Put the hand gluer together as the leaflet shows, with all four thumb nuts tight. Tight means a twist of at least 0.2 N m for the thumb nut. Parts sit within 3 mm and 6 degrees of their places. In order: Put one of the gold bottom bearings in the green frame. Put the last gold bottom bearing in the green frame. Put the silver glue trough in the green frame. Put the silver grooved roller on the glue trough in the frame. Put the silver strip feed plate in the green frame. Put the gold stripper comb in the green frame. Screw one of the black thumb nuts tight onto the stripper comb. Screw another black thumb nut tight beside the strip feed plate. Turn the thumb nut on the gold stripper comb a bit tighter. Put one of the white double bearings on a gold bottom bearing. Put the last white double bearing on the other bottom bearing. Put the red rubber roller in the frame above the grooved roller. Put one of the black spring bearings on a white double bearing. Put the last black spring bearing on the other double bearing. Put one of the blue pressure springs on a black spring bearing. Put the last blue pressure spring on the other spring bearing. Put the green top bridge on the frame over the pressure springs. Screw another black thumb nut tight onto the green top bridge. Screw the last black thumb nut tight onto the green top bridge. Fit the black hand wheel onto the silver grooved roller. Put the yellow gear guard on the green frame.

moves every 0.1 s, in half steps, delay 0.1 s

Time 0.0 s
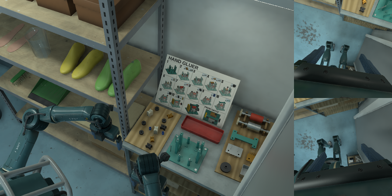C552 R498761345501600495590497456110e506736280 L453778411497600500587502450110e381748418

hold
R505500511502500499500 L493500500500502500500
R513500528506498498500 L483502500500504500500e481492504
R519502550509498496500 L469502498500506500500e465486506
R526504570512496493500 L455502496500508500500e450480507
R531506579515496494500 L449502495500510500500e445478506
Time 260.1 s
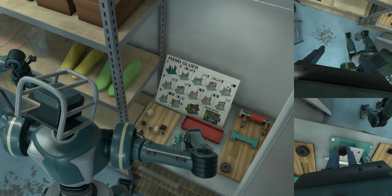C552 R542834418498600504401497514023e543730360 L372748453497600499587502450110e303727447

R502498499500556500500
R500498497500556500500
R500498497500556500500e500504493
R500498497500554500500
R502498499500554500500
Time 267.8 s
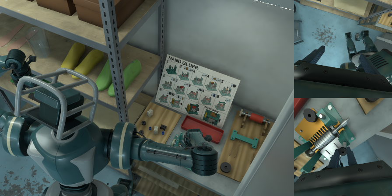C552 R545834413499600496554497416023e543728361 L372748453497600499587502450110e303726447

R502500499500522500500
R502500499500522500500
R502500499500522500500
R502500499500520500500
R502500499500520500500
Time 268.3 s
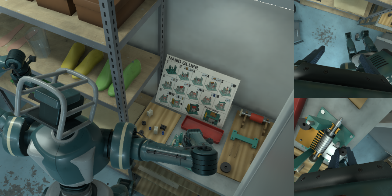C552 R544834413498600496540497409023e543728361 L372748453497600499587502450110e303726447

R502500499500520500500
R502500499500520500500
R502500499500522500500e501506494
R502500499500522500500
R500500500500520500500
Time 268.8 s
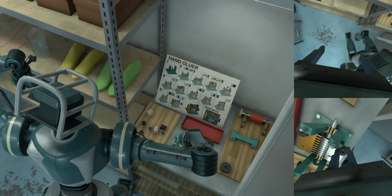C552 R544834413497600496523497403023e543729360 L372748453497600499587502450110e303726447

R500500500500520500500
R502500499500522500500
R502500499500522500500
R502500499500520500500
R502500499500520500500
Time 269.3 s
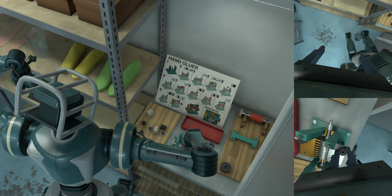C552 R543834413497600497507497400023e543729360 L372748453497600499587502450110e303726447

R500500500500498500500
hold
hold
hold
hold
R500500500500500500500
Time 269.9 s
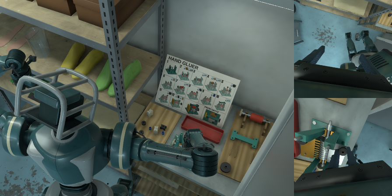C552 R543834413497600497507497400023e543729361 L372748453497600499587502450110e303726447

R500500500500502500500
R500500500500504500500
R500500500500506500500
R500500500500508500500
hold
R500500500500506500500
hold
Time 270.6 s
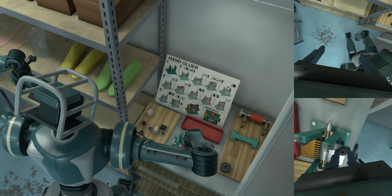C552 R543834413497600497504497400023e543729361 L372748453497600499587502450110e303726447

hold
R500500500500504500500
hold
hold
R500500500500504500500
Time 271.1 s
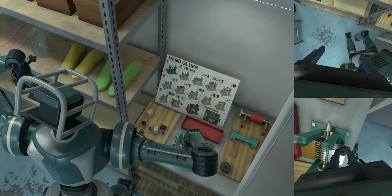C552 R543834413497600497502497400023e543729361 L372748453497600499587502450110e303726447

R502500499500506500500
R502500499500508500500
hold
R502500499500506500500
hold
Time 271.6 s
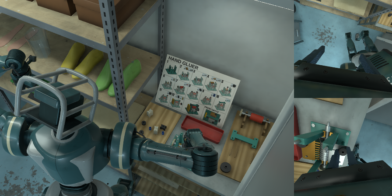C552 R543834413497600497499497400023e543729361 L372748453497600499587502450110e303726447

hold
R502500499500504500500
hold
R500500500500504500500
R502500499500504500500
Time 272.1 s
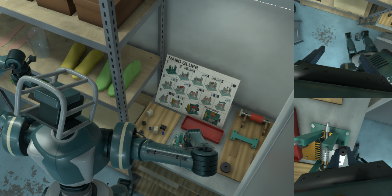C552 R543834413497600497497497400023e543729361 L372748453497600499587502450110e303726447

R502500499500506500500
hold
R502500499500504500500
R502500499500504500500
R502500499500504500500
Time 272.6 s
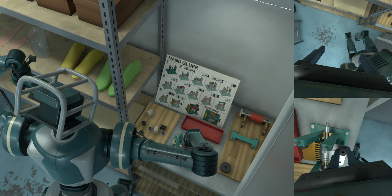C552 R543834413496600497495497400023e543729361 L372748453497600499587502450110e303726447

R502500499500504500500
R502500499500504500500
R502500499500504500500
R502500499500504500500
hold
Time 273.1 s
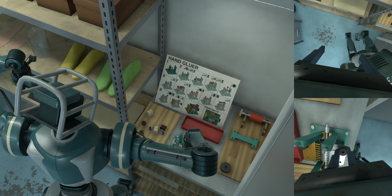C552 R543834413496600498493497400023e543729361 L372748453497600499587502450110e303726447

R500500500500504500500
hold
R500500500500504500500
R500500500500506500500
R500500500500506500500
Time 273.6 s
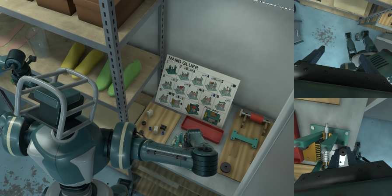C552 R543834413496600498491497400023e543729361 L372748453497600499587502450110e303726447

R500500500500506500500
R500500500500500500500
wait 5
R500500500500502500500
hold
R500500500500504500500
hold
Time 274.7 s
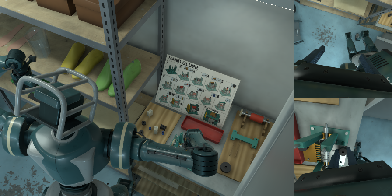C552 R543834413496600498490497401023e543729361 L372748453497600499587502450110e303726447

R500500500500504500500
R500500500500504500500
hold
hold
R500500500500500500500
hold
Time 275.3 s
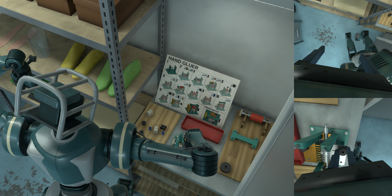C552 R543834413496600498488497401023e543729361 L372748453497600499587502450110e303726447

hold
hold
R500500500500500500514
R500500500500500500511
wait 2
R500496500
R500486500
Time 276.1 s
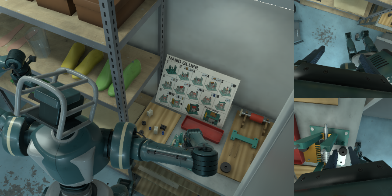C552 R543834413496600498488497401034e543728361 L372748453497600499587502450110e303726447

R501476504500506500500
R503472518500516500500
R507474530498520501500
R512484541498516501500
R519492546500512500500
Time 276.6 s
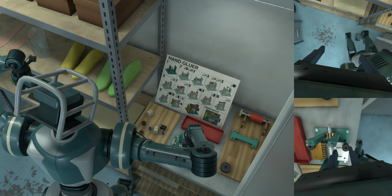C552 R543827418496600497477497403034e543729361 L372748453497600499587502450110e303726447

R523498548
R525500548
R527500547
R529502546
R529506543
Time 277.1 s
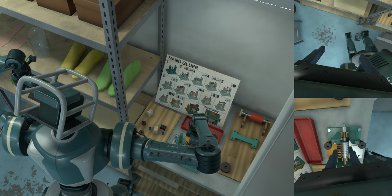C552 R550827431495600498474497404034e549738369 L372748453497600499587502450110e303726447

R528510539
R524512527
R517514517
R509516509
R502520503
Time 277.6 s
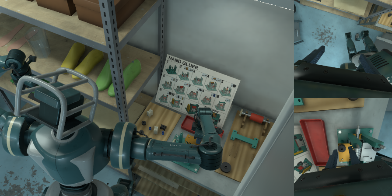C552 R556830439495600498474497404034e551744374 L372748453497600499587502450110e303726447

R500522500
R500516497
R500508497
hold
hold
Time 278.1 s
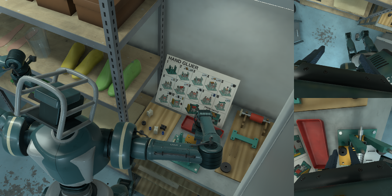C552 R556834439496600498474497404034e552745375 L372748453497600499587502450110e303726447

hold
hold
R500502500
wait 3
R500500500500500500466
hold
hold
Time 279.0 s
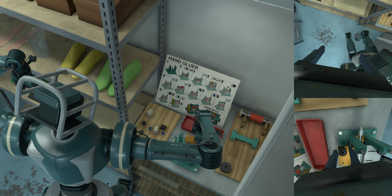C552 R556834439496600498474497404027e552745375 L372748453497600499587502450110e303726447

hold
R500500500
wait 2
R500500500500502500500
R500500500500504500500
R500500500500504500500
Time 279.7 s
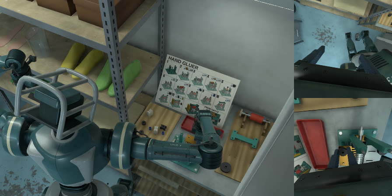C552 R556834439496600498473497404024e552745375 L372748453497600499587502450110e303726447

R501500502500504500500
R501500502500504500500
hold
hold
R498500501500502500500
R498500501500504500500
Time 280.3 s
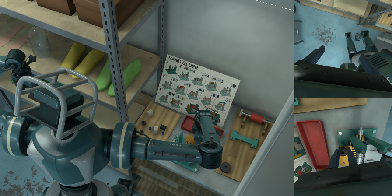C552 R556834439496600498470497405024e552745375 L372748453497600499587502450110e303726447

R498500501500506500500
R501500502500506500500
hold
R501500502500504500500
R500500503500506500500
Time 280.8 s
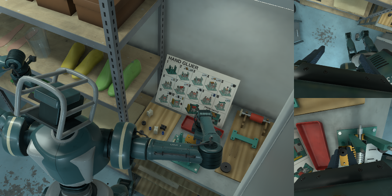C552 R556834439496600498466497406024e552745376 L372748453497600499587502450110e303726447

R498500501500506500500
R498500501500504500500
R498500501500504500500
R498500501501504502500
R498498501501504502500
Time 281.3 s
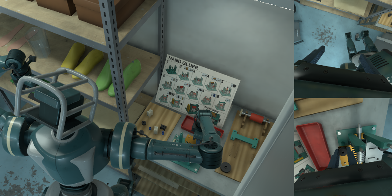C552 R556834439495600498462497408024e552745376 L372748453497600499587502450110e303726447

hold
hold
R501498502500502500500
R501498502500504500500
R500498500502504499500
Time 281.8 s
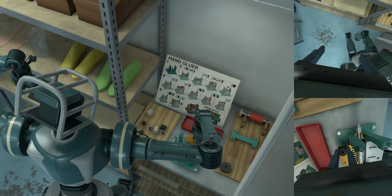C552 R556834439495600498459496409024e552745376 L372748453497600499587502450110e303726447

R500500500502504499500
R500500500500504500500
R500498500500506500500
R500498500500506500500
R501500502500506500500
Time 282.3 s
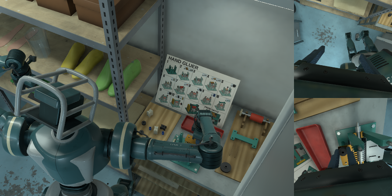C552 R556834440495600499456497410023e552745375 L372748453497600499587502450110e303726447

R502500499500506500500
R502500499500506500500
R500500500500506500500
R500500500500506500500
hold
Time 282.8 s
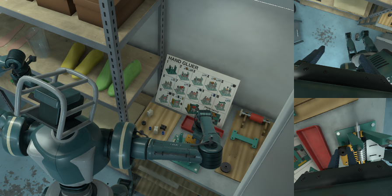C552 R556834440495600499452497412023e552745375 L372748453497600499587502450110e303726447

hold
R500500500500504500500
R500500500500506500500
R500500500500506500500
R500500500500506500500
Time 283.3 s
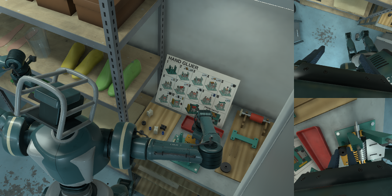C552 R556834440495600499450497413023e552745375 L372748453497600499587502450110e303726447

R500500500500506500500
R500500500500506500500
R500500500500506500500
R500500500500508500500
R500500500500508500500
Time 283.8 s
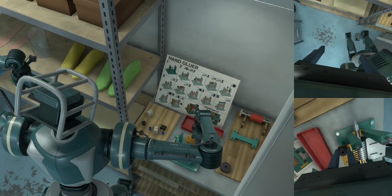C552 R556834440495600500446497416023e552745375 L372748453497600499587502450110e303726447

R500500500500506500500
R500500500500506500500
R500500500500506500500
hold
hold
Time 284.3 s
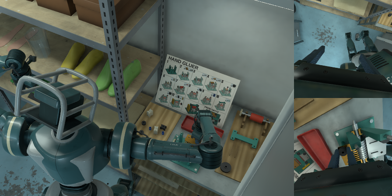C552 R555834440495600500443497418023e552745375 L372748453497600499587502450110e303726447

R500500500500504500500
R500500500500506500500
R500498500500506500500
R500498500500506500500
R500498500500506500500
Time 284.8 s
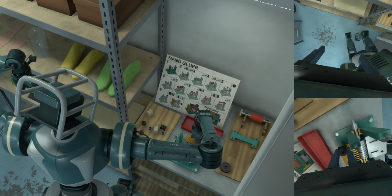C552 R555834440495600500441497419023e552745375 L372748453497600499587502450110e303726447

R500498500500506500500
R500498500500506500500
R500500500500506500500
hold
hold
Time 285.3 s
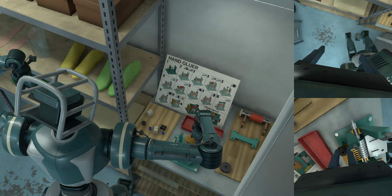C552 R555834440495600500438497422023e552745375 L372748453497600499587502450110e303726447

R500500500500504500500
hold
R500498500500506500500
R500498500500508500500
hold
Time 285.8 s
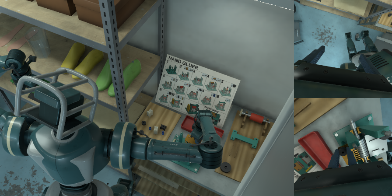C552 R555834440495600500436497424023e552745375 L372748453497600499587502450110e303726447

R500498500500506500500
R500498500500508500500
hold
R500498500500506500500
R500498500500506500500
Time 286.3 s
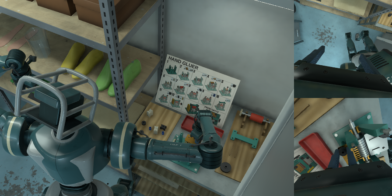C552 R555834441495600500433497426023e552745375 L372748453497600499587502450110e303726447

R500498500500508500500
hold
hold
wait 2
R500498500500502500500
hold
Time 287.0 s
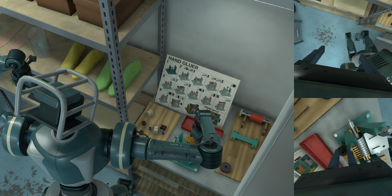C552 R555834441495600501430497428023e552745375 L372748453497600499587502450110e303726447

hold
R500496500500504500500
hold
R500498500500506500500
R500498500500506500500
R500498500500506500500
R500498500500506500500
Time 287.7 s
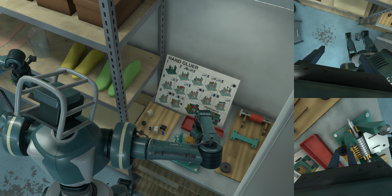C552 R555834441495600501428497430023e552745375 L372748453497600499587502450110e303726447

R500498500500506500500
R500498500500506500500
R500498500500506500500
R500498500500506500500
hold
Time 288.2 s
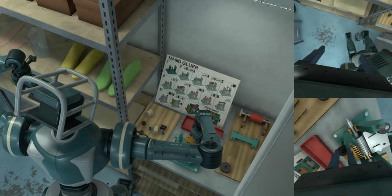C552 R555834441495600501426497433023e552745375 L372748453497600499587502450110e303726447

hold
R500498500500504500500
R500498500500506500500
R500498500500508500500
R500498500500508500500
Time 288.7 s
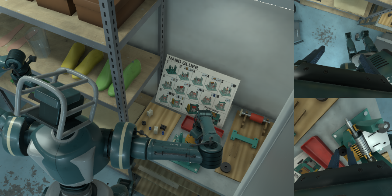C552 R555834441495600501424497435023e552745375 L372748453497600499587502450110e303726447

hold
R500498500500506500500
R500498500500508500500
hold
R500498500499506498500
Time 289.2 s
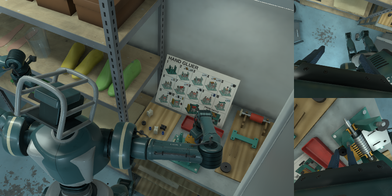C552 R555834441495600501421497439023e552745375 L372748453497600499587502450110e303726447

R500498500499506498500
R500498500500506500500
hold
hold
R500498500500502500514
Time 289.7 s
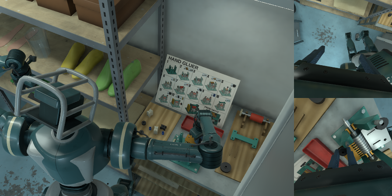C552 R555834441495600501419497441023e552745376 L372748453497600499587502450110e303726447

R500498500500500500510
hold
hold
R500492500
R500476500
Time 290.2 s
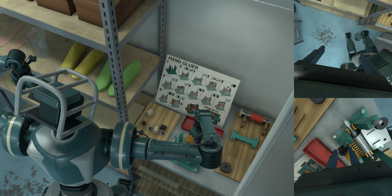C552 R555833441495600501419497441033e552744375 L372748453497600499587502450110e303726447

R498466507500494500500
R493466518500484500500
R491474529500474500500
R489484535500466500500
R486488535500464500500
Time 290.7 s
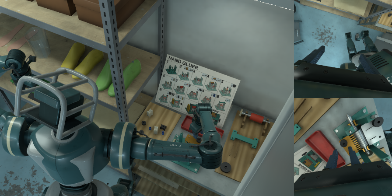C552 R554826446495600500431497428033e552746377 L372748453497600499587502450110e303726447

R482490533500464500500
R477492529500464500500
R472494523500464500500
R470496520500464500500
R469498518500464500500
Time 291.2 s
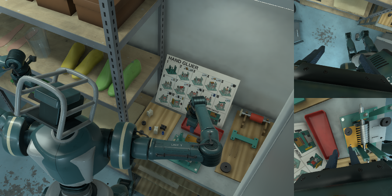C552 R548824452495600499459497409033e553752381 L372748453497600499587502450110e303726447

R469498518500464500500
R469498518500464500500
R469498518500464500500
R469498518500464500500
R468498521500464500500
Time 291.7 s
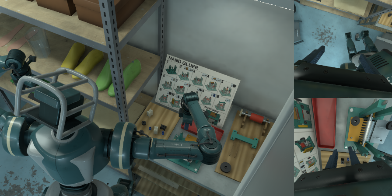C552 R540823457496600497493497400033e554757386 L372748453497600499587502450110e303726447

R470498520500464500500
R469498518500464500500
R469498518500464500500
R469500515500464500500
R468502514500464500500e498510521
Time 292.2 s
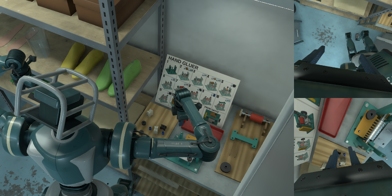C552 R532823461498600496527497404033e553763392 L372748453497600499587502450110e303726447

R467504509500464500500
R466506505500464500500
R466510500498464501500
R466508498500464500500
R464508499500464500500
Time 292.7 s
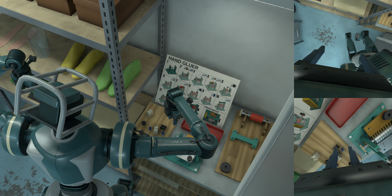C552 R524824462499600495558497419033e553765396 L372748453497600499587502450110e303726447

R464508499500464500500
R466508500500464500500
R467508499500464500500
R467508499500464500500
R466510500500464500500
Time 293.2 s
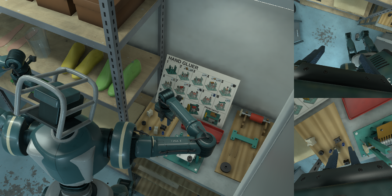C552 R516827462501600495582497443033e552769400 L372748453497600499587502450110e303726447

R466508500500464500500
R467508499498464501500
R470518500498466501500
R473538500500468500500
R478550501500474500500
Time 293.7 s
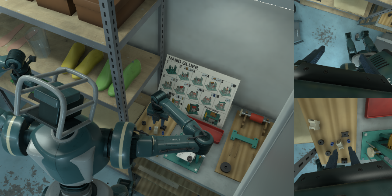C552 R509832463502600495596497473033e550774405 L372748453497600499587502450110e303726447

R486546501501482502500
R491530501501490502500
R496514501500496500500
R500502500
hold
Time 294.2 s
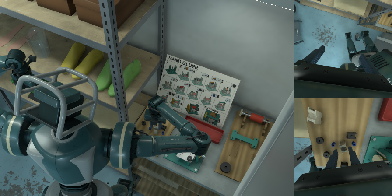C552 R507839463502600496598497482033e549777406 L372748453497600499587502450110e303726447

hold
R500506500
R501512502502498499500
R501516502
R501516502500498500500
R500516500500498500500
